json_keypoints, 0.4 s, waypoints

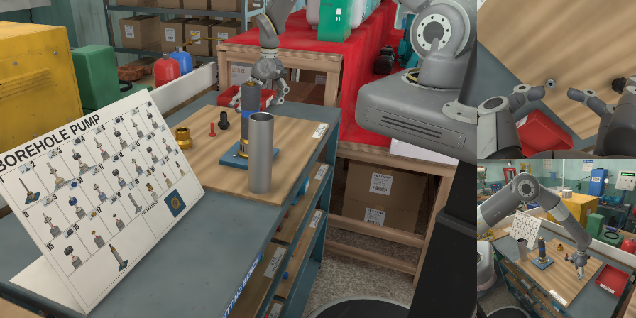R 653 -105 72, 0 3 -100, 28 96 3, 37, tips 0 -32 158, 30 125 157, 0 29 160, -30 123 159. Base. Camera -238 860 546, 65 -60 -47, -68 -73 0
{"arm": {"points": [652.7, -108.1, 192.4, 644.6, -131.9, 71.6, 660.8, -77.3, 73.2], "thumb": [0.0, -31.6, 158.0], "index": [30.3, 124.5, 157.2], "middle": [0.0, 28.7, 159.7], "ring": [-30.3, 123.0, 158.5]}, "base": [0.0, 0.0, 0.000]}

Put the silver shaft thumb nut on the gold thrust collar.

{"arm": {"points": [661.0, -121.0, 155.7, 654.4, -145.6, 35.0, 669.1, -90.6, 36.4], "thumb": [0.0, -32.0, 158.0], "index": [30.3, 124.4, 157.3], "middle": [0.0, 28.8, 159.6], "ring": [-30.3, 125.3, 156.3]}, "base": [0.1, 0.0, 0.000]}
